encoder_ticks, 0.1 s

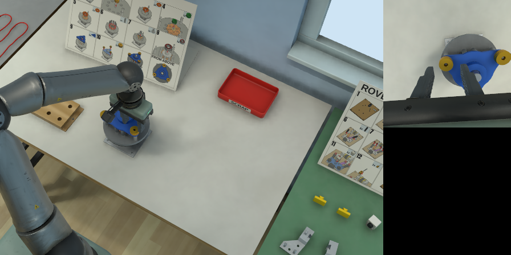R joints -74 34 -84 117 38 65 154, 451 64 983, 1 0 -100, 3 100 0, 43. Torso joints 471. Base. Camera -184 -446 2303, 46 24 -86, 51 -86 3
1211,2440,1094,3374,2486,2784,3802,43,471,0,0,2048

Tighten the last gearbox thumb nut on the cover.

1205,2367,1131,3350,2402,2781,3622,43,471,0,0,2048
